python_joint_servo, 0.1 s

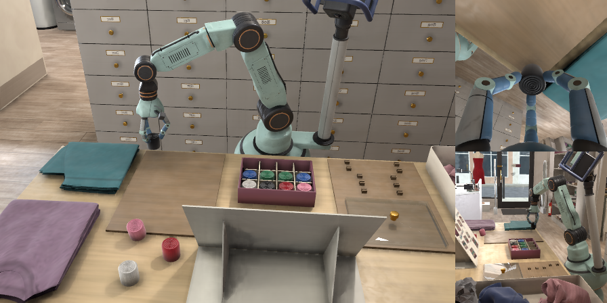R joints 71 12 97 13 67 3, 184 -429 89, 0 0 -100, 21 -98 0, 41, tips 0 -27 147, 26 16 146, -25 15 146. Torso joints 81. Base. Camera 1454 -8 822, -85 -10 -52, -12 99 -1
arm.servo_j([1.231, 0.213, 1.696, 0.235, 1.164, 0.045])
arm.gripper.move(0.041)
arm.move_thumb(0.000, -0.027, 0.147)
arm.move_index(0.026, 0.016, 0.146)
arm.move_middle(-0.025, 0.015, 0.146)
torso.move(0.081)
base.move(0.000, 0.000, 0.000)

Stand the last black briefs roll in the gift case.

arm.servo_j([1.220, 0.171, 1.648, 0.226, 1.249, 0.070])
arm.gripper.move(0.026)
arm.move_thumb(0.000, -0.019, 0.144)
arm.move_index(0.015, 0.009, 0.142)
arm.move_middle(-0.014, 0.009, 0.142)
